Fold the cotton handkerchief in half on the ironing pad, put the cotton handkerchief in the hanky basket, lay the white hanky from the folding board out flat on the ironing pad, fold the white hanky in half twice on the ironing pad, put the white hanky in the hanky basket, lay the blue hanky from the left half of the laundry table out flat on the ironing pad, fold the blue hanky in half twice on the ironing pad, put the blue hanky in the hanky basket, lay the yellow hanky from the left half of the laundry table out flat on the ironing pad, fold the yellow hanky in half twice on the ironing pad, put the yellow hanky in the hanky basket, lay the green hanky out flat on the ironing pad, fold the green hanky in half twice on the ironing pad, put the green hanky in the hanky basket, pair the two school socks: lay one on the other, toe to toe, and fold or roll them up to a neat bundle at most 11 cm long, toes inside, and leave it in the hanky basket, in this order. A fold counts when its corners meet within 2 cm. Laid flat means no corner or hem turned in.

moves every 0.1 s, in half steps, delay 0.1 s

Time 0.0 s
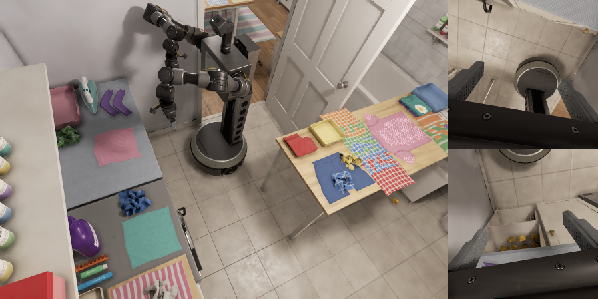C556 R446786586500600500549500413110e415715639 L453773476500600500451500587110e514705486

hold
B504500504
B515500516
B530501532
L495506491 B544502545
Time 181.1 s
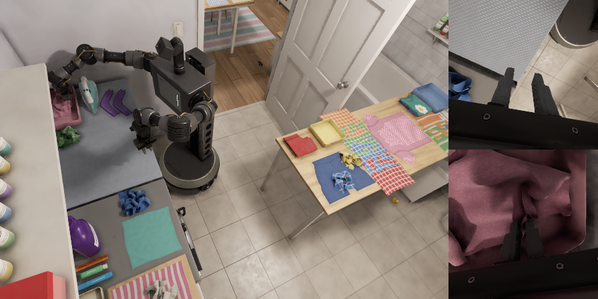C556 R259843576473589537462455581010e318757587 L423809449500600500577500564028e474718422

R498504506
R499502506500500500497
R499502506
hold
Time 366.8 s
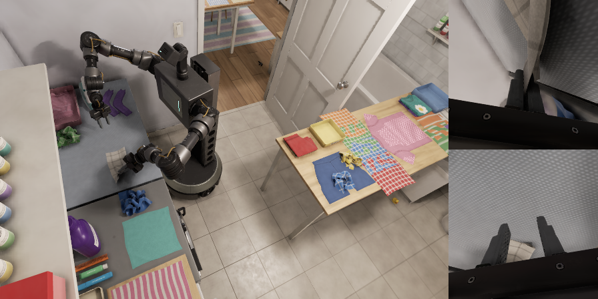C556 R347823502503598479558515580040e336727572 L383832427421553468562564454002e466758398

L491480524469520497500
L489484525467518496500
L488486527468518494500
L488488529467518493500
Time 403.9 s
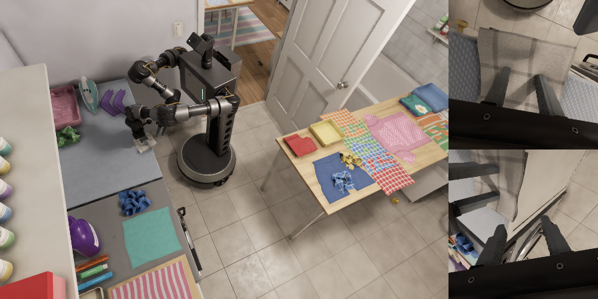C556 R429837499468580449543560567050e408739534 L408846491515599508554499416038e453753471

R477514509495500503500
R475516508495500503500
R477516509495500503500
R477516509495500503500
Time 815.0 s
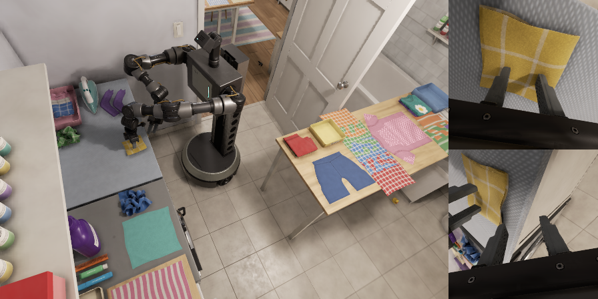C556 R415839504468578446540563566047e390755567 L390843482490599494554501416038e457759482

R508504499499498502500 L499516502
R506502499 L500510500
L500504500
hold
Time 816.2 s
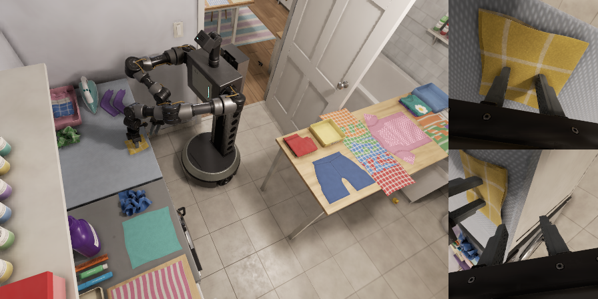C556 R418841504467576444539564566047e392757563 L394846485492600496554500416038e457760480

R506504502 L521504516504500495500
R506502502 L522502514502500497500
R507502500 L520502513502500497500
R507502500 L520504513504500495500
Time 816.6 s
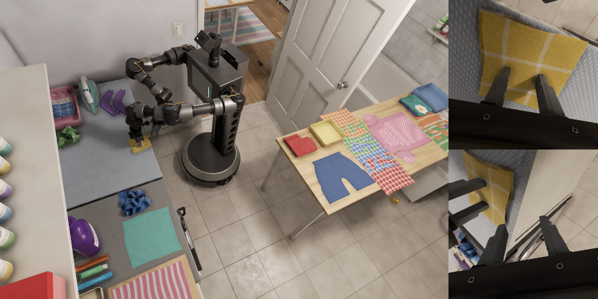C556 R419842504467576444538565566047e393757562 L397846488494600497554500416038e458759478

R507504500497500500500 L520504513502500494500
R504504501 L520504513
R503504502 L517502510502500497500
R503502500 L514502508
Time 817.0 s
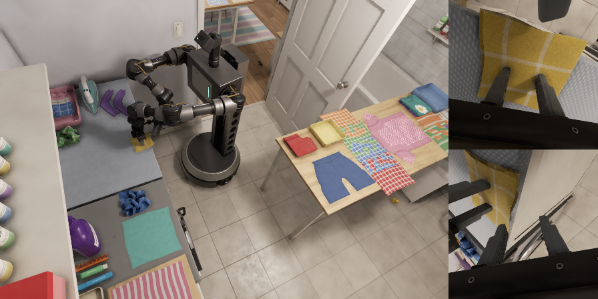C556 R421842504467575443538566565047e394758561 L401846490497600498554500416038e459759476

R503502500 L511504506502500497500e501496498
Le499492504
hold
hold
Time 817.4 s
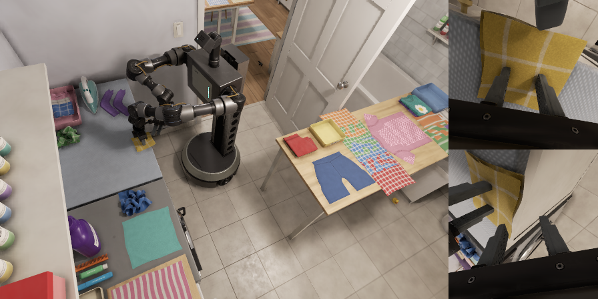C556 R421843504467575443538566565047e394758560 L402846491498600499554500416038e459758476

hold
hold
hold
R495502496497500500500 L502502501501500498500
R492504491495500504500 L502502501504500495500
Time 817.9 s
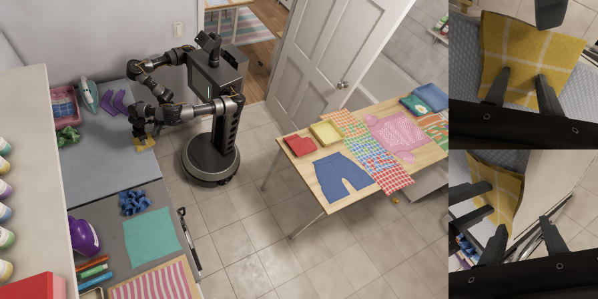C556 R421843504467575443538566565047e394759561 L402846491499600499554500416038e459757476

R485508486491502506500 L500504500504500491500
R483510482488502506497 L500502500506500489500
R482510481487502508507 L500502500507500488500
R482508481490502507500 L500502500507500488500
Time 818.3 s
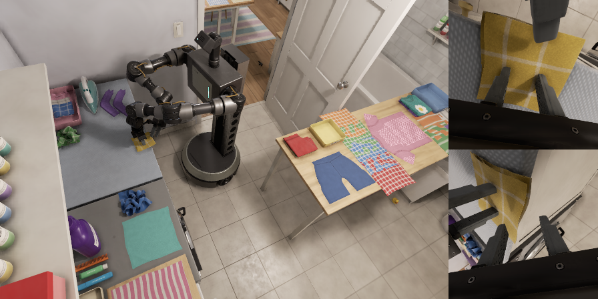C556 R417844501463569438536572559047e393763561 L402846491506600503554500416038e457759481

R483508480492500504500 L500502500506500489500
R481504478496500502495 L500502500504500491500e487508540
R483500480 L500504500506500489500
R486498482500500500495 L500502500504500491500e489510542
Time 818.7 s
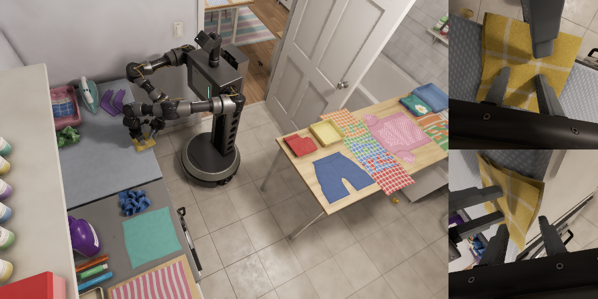C556 R414845497461566436534575556039e391766564 L402846491513599508554499416038e454761490

R492492487500500500495 L500502500503500492500
R498482493 L500502500e495502516
R498484496 Le498500506
R498490496
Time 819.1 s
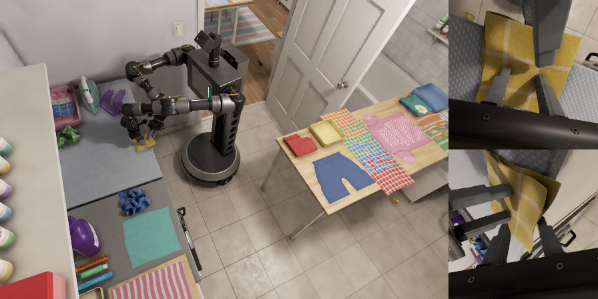C556 R413843495461566436534575556034e391765564 L402846491516598509554499416038e453762494

R497496498500500500495
R498498499
R498498499500500500495
hold
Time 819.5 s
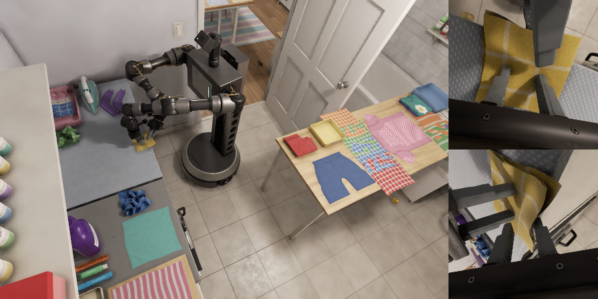C556 R412842494461566436534575556024e391764564 L402846491516598509554499416038e453761494

R500500500500500500496
hold
hold
hold
R500504500500500500495
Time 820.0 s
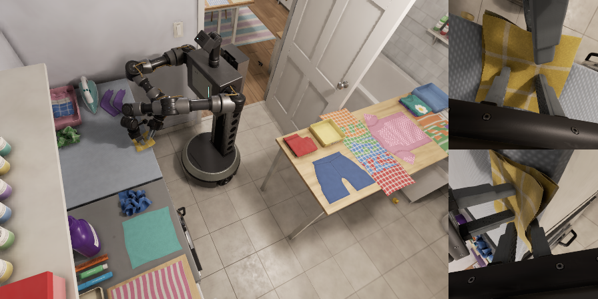C556 R412842494461566436534575556020e391764565 L402846491516598509554499416038e453761494

R500506503
R502506504500500500495
R502504504 L500498497
R503504502500500500497 L498482489e504482498
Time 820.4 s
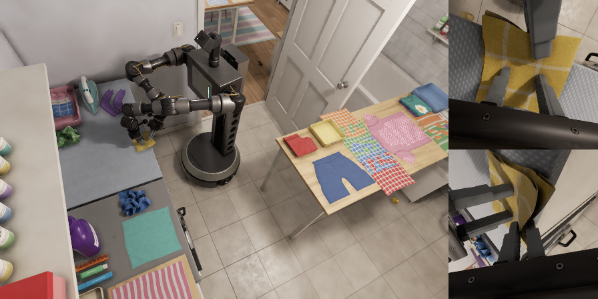C556 R412843495461566436534575556010e391764565 L402846491516598509554499416038e453761494

R502502501 L497462480501498498500e502466491
R502500501500500500497 L505452474503486500500
L513452470506474502500
R500502500500500500500 L518460469508466503500
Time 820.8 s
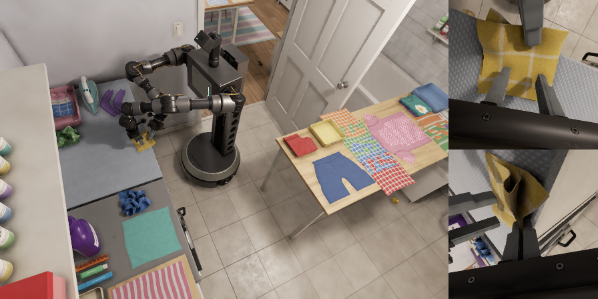C556 R413843495461566436534575556003e391765564 L402840488516598510557499418038e454756491

L518468469508462503500
L519472474506464502500e537472425
R500500500500500500504 L518472476506464502500e540472427
L518472476506464502500e542476431
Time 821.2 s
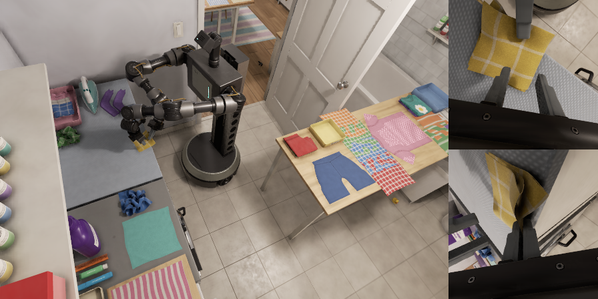C556 R413843495461565435534576556003e390765565 L406833482510598519576504435038e460750476

L519472474506464502500e545480434
R500502500 L518472473508464503500e545484437
L516472475508464503500
L519472474508464503500
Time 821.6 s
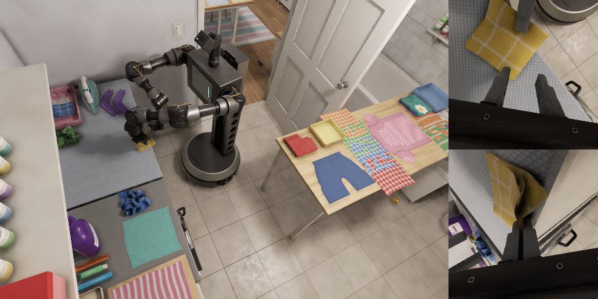C556 R413843495460565435534576556003e391765565 L410826476502597525591509460038e472745459

L519472474506464502500
L521474476506464502500
L521474478506464502500
L524474481508464503500
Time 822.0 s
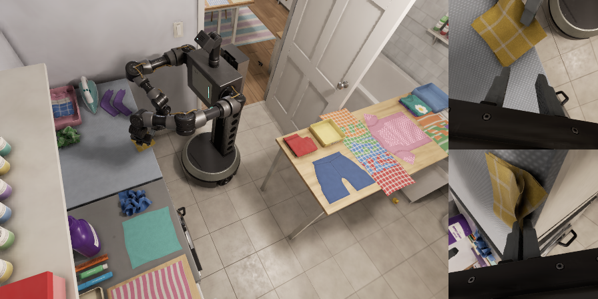C556 R413843495460565435534576556003e391765565 L413821471494596528598512482038e479744450

L528472483508464503500
L534474488506464502500
L537472491506464502500
L538474493508464503500
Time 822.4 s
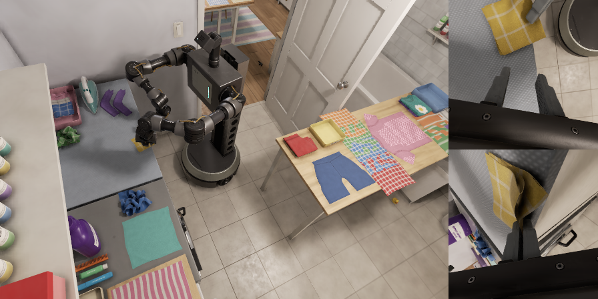C556 R413843495460565435534576556003e391765565 L420815467483594529598514512038e494746437

L539474495508464503500
L542476497506464502500
L541474499506464502500
L543474500508464503500
